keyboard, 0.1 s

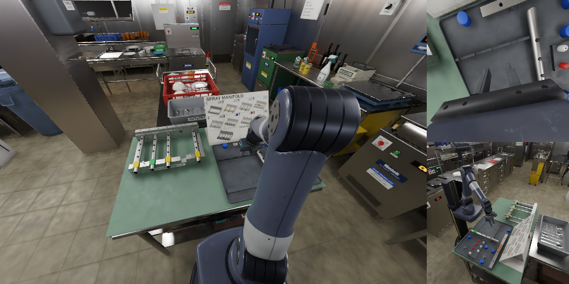R 169 554 496, -6 97 25, 98 1 22, 34. Base. Camera 656, 0 69 72, 100 0 0

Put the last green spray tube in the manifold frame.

> d25 s4
